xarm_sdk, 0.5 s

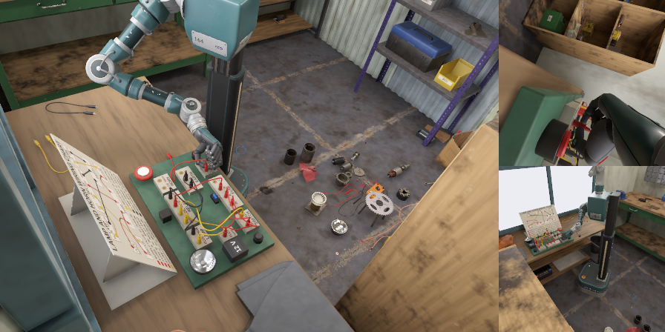R 375 176 838, 89 25 -39, -28 96 0, 0, tips 21 35 106, 19 56 108, 6 45 63, -10 43 56, -22 42 51. Base. Camera 1112 546 1791, -64 -19 -74, -43 89 14
arm.set_servo_cartesian([374.9, 176.0, 838.2, -179.5, 67.1, -163.5])
arm.set_gripper_position(2)
arm.move_thumb(20.7, 35.2, 106.2)
arm.move_index(18.6, 55.8, 107.7)
arm.move_middle(6.2, 45.0, 62.9)
arm.move_ring(-9.8, 42.6, 55.8)
arm.move_little(-21.9, 41.8, 51.1)
base.move(0.0, 0.0, 0.0)

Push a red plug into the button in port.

arm.set_servo_cartesian([374.2, 175.8, 842.4, -179.7, 67.0, -163.7])
arm.set_gripper_position(0)
arm.move_thumb(19.8, 47.2, 100.2)
arm.move_index(21.5, 43.1, 99.0)
arm.move_middle(6.2, 44.3, 62.9)
arm.move_ring(-10.0, 42.1, 56.3)
arm.move_little(-21.6, 41.8, 51.1)
base.move(0.1, 0.3, 0.0)
